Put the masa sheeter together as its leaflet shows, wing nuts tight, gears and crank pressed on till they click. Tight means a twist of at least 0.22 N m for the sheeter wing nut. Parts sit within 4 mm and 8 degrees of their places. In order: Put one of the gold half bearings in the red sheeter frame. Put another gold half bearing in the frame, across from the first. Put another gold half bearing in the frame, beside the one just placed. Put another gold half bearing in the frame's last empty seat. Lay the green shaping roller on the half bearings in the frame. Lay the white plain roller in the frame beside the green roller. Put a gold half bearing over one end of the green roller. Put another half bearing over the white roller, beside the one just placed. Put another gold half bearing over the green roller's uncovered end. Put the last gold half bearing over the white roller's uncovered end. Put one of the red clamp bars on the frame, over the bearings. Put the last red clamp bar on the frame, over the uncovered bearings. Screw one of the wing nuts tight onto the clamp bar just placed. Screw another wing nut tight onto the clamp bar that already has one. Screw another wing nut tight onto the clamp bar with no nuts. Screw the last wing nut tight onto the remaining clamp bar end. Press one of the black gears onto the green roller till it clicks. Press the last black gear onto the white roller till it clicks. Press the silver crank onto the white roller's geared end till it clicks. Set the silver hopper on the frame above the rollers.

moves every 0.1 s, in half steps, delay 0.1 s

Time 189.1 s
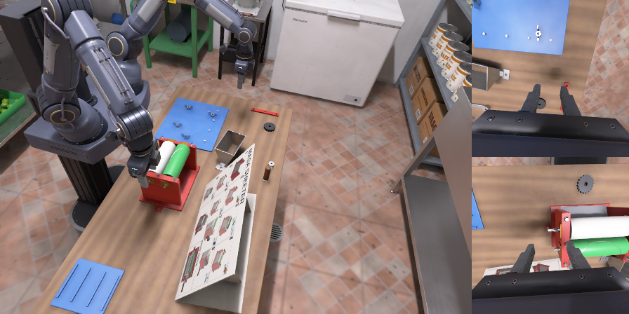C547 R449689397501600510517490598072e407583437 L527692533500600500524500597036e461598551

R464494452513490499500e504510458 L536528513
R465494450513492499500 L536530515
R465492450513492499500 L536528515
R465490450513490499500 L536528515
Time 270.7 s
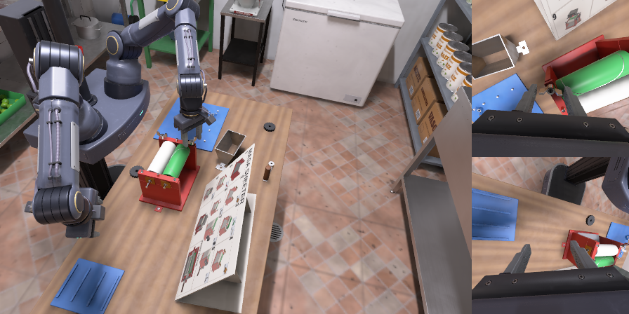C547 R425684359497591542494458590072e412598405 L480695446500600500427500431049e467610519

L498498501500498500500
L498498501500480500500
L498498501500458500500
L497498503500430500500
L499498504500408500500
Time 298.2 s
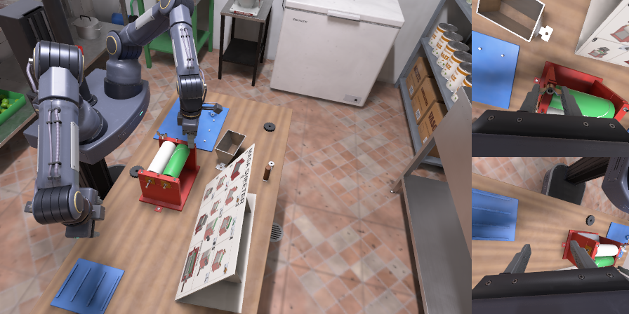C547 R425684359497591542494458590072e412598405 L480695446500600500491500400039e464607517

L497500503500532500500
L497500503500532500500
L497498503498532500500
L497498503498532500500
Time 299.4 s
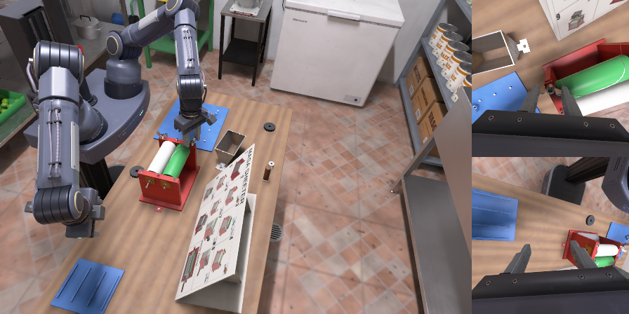C547 R425684359497591542494458590072e412598405 L480695446500600500428500431039e468610519

L497498503500518500500
hold
hold
L497498503500504500500
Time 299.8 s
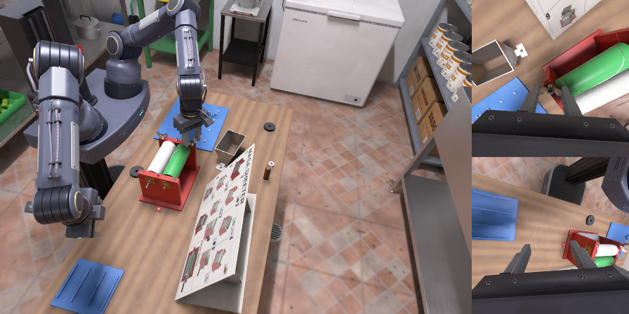C547 R425684359497591542494458590072e412598405 L480695446500600500421500439039e468611520

L497498503500508500500
L497498503500510500500
L497500503500512500500
L497500503500512500500
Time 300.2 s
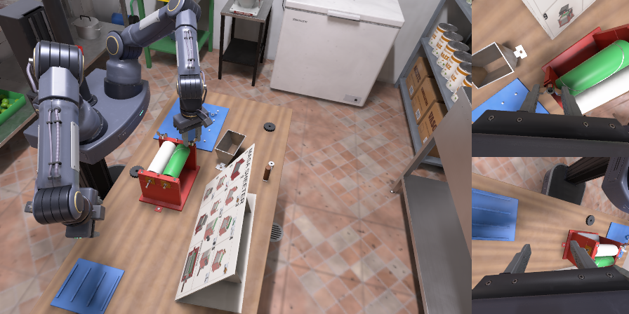C547 R425684359497591542494458590072e412598405 L480695446500600500417500444039e468611520

L497500503500512500500
L497500503500512500500
L497500503500510500500
L497500503500510500500
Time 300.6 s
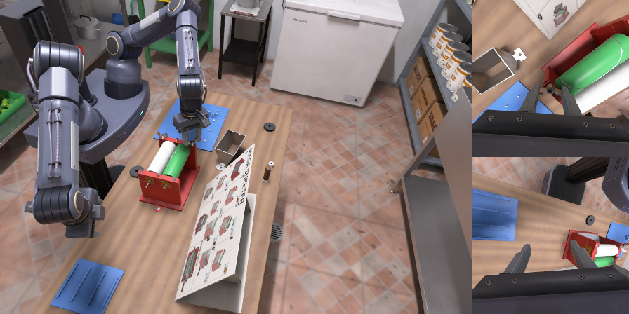C547 R425684359497591542494458590072e412598405 L480695446500600500413500451039e469612520

L497500503500512500500
L497500503500512500500
L497498503500512500500
L497500503500512500500
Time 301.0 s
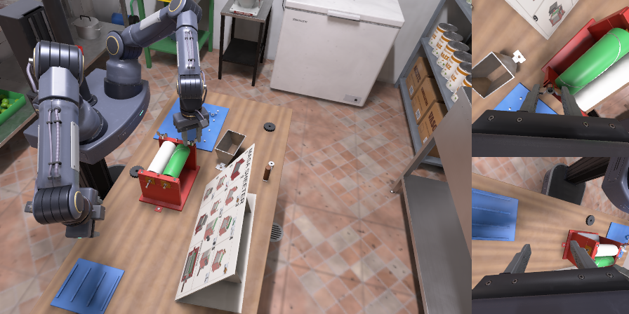C547 R425684359497591542494458590072e412598405 L480695446500600500410500457039e469612520

L497500503500512500500
hold
L497500503500506500500
hold
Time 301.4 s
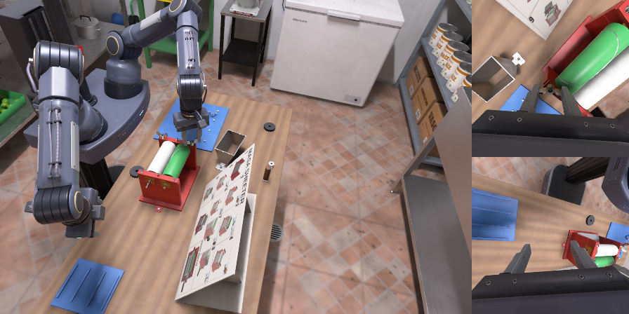C547 R425684359497591542494458590072e412598405 L480695446500600500408500462039e469612520

hold
L497500503500502500514
L497500503500502500513
hold
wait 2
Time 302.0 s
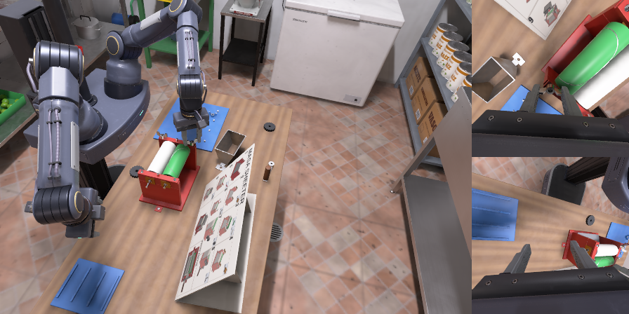C547 R425684359497591542494458590072e412598405 L480695446500600500407500463041e469612520

L500498502
hold
hold
hold
L500486502500496500500
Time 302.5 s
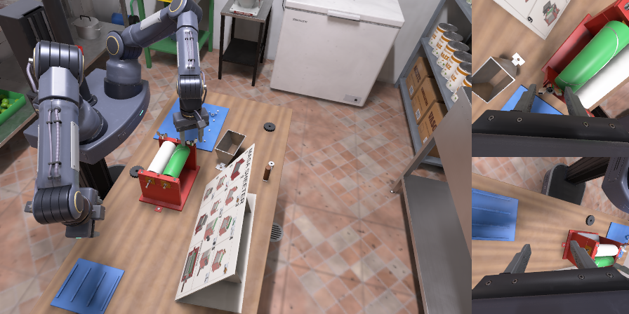C547 R425684359497591542494458590072e412598405 L480696446500600500407500463052e469613520

L499472504500492500500
L500464508498486500500
L501466513500480500500
L505476524500472500500
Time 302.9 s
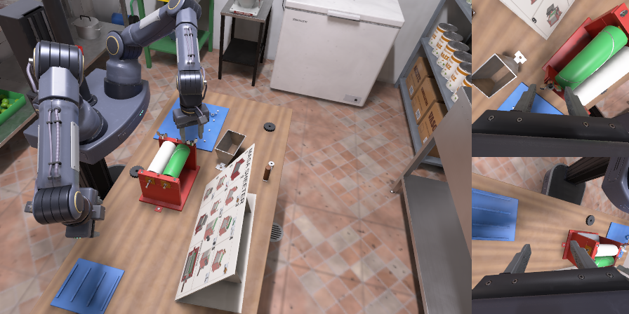C547 R425684359497591542494458590072e412598405 L480690447500600499410500456052e468609522

L507486532500466500500
L507492539500464500500
L507498539500464500500
L507500539500464500500
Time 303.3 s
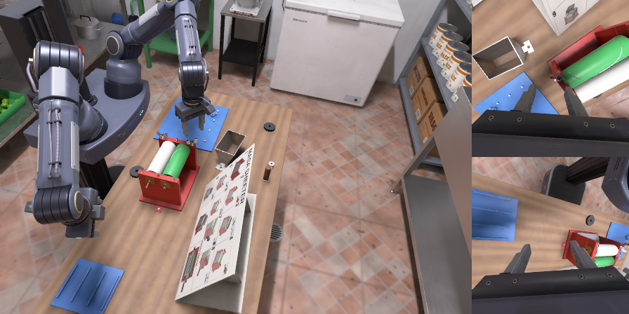C547 R425684359497591542494458590072e412598405 L482687453500600500424500435052e466605528

L507498541500464500500
L507498539500464500500
L509500539500464500500
L507500541500464500500
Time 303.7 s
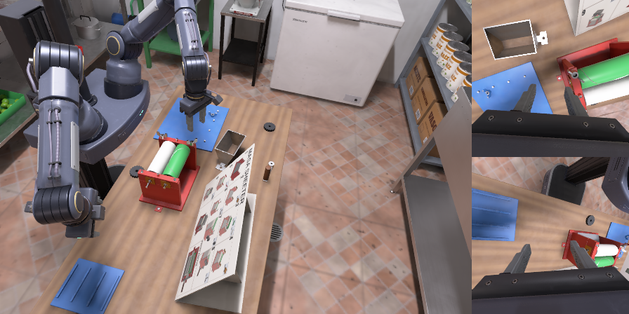C547 R425684359497591542494458590072e412598405 L483688461500600499444500417052e464602534

L507498541500464500500
L509498539500464500500
L509500541500464500500
L507500541500464500500
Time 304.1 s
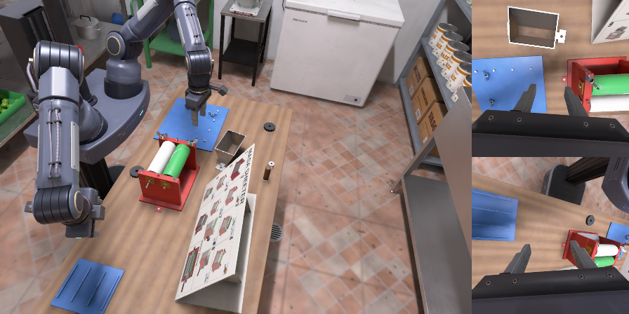C547 R425684359497591542494458590072e412598405 L485688470500600500469500405052e462598539

L507500541500464500500
L507500539500464500500
L509498539500464500500
L509500541500464500500
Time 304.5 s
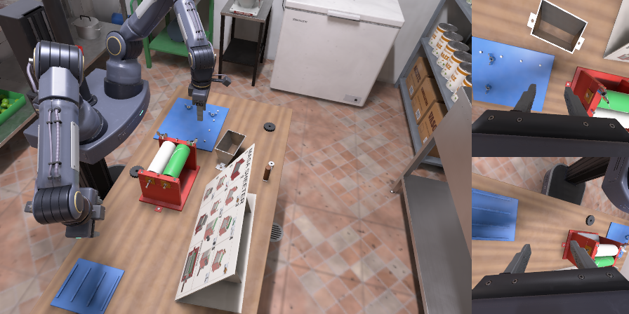C547 R425684359497591542494458590072e412598405 L487688478500600499496499400052e459595544

L507504541500464500500
L506512543500464500500
L508518545500464500500
L507522547500464500500
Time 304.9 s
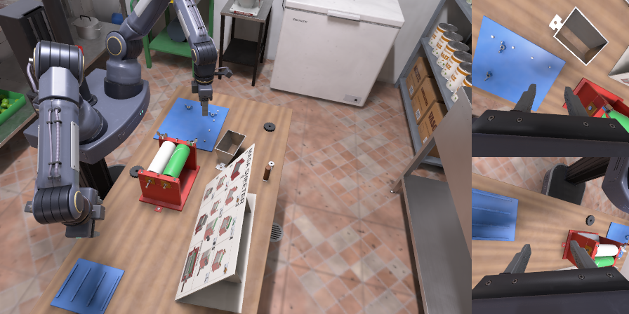C547 R425684359497591542494458590072e412598405 L489690486500600500523499403052e456594548

L507524547500464500500
L506528545500464500500
L507528547500464500500
L508526545500466500500
